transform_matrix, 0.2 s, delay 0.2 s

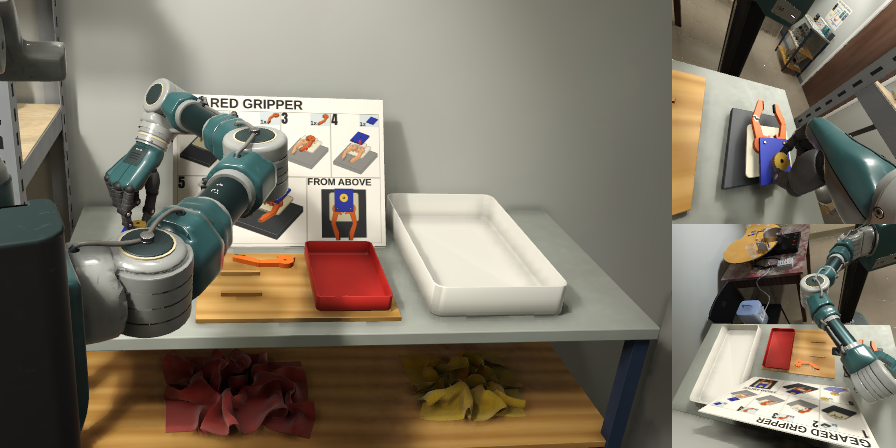R 564 -278 84, 2 0 -100, -55 84 -1, 11, tips 16 29 124, 15 66 125, 6 45 63, -10 42 56, -22 42 51. Base. Camera -683 12 656, 80 -44 -41, -46 -89 7
matrix: -0.836 -0.549 0.019 0.564 -0.549 0.836 0.003 -0.278 -0.017 -0.008 -1.000 0.084; gripper: 0.011; thumb: 0.016 0.029 0.124; index: 0.015 0.066 0.125; middle: 0.006 0.045 0.063; ring: -0.010 0.042 0.056; little: -0.022 0.042 0.051
base: 0.000 0.000 0.000

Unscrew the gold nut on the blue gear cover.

matrix: -0.315 -0.949 0.010 0.564 -0.949 0.315 -0.002 -0.279 -0.001 -0.010 -1.000 0.084; gripper: 0.000; thumb: 0.016 0.045 0.119; index: 0.017 0.049 0.120; little: -0.021 0.041 0.052
